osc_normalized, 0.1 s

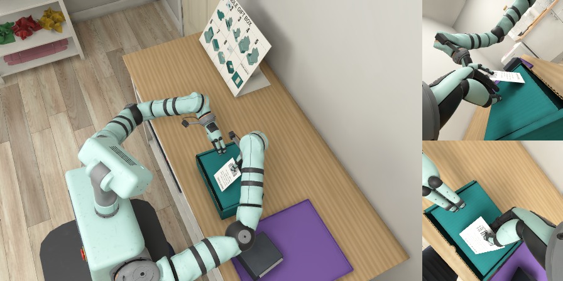R 514 48 999, -63 5 -78, 78 15 -61, 0, tips 13 33 104, 18 43 105, 4 41 105. L 497 146 978, 7 -52 -85, -12 84 -53, 5, tips 13 -31 104, 18 -48 105, 3 -48 105. Base. Camera 161 -500 2202, 23 49 -84, 91 -41 1

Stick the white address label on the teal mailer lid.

[0.033, 0.004, -0.042, 0.000, 0.000, 0.000, 1.00, 0.000, 0.000, 0.000, 0.000, 0.000, 0.000, 0.000, 0.000, 0.000, 0.006, -0.042, -0.009, 0.000, 0.003, -0.007, 0.83, 0.000, 0.000, 0.000, 0.000, 0.000, 0.000, 0.000, 0.000, 0.000, 0.000, 0.000, 0.000]
